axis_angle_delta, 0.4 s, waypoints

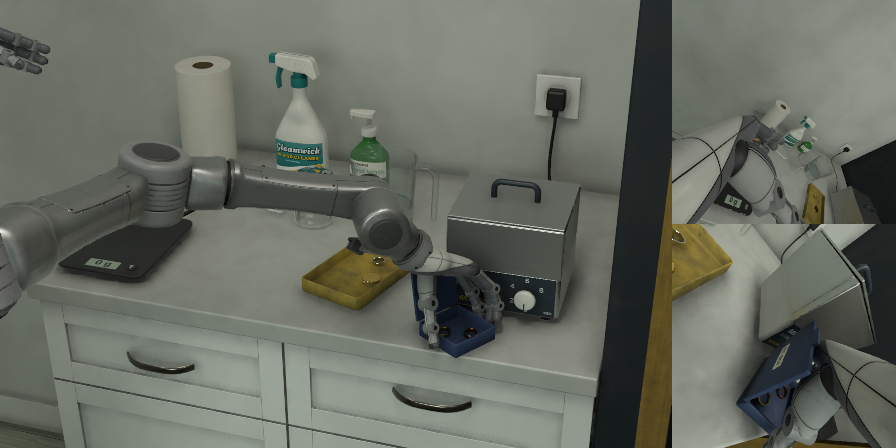R 662 -650 24, -19 -29 -94, 83 -55 0, 98, tips 9 -6 134, 25 107 135, 6 109 135, -11 109 131. L 629 30 412, 19 -91 -37, -91 -30 27, 104, tips 9 10 133, 25 -112 135, 7 -113 135, -11 -113 131. Camera -772 -967 979, 83 30 -47, 33 -95 -2

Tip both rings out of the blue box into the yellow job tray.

right position: 0.0 0.0 -0.5; gripper: 6.6; thumb: 0.2 1.1 0.0; index: 0.0 -1.0 0.0; middle: 0.0 -1.2 0.0; ring: 0.0 -1.3 0.0
left position: 0.0 0.0 0.0
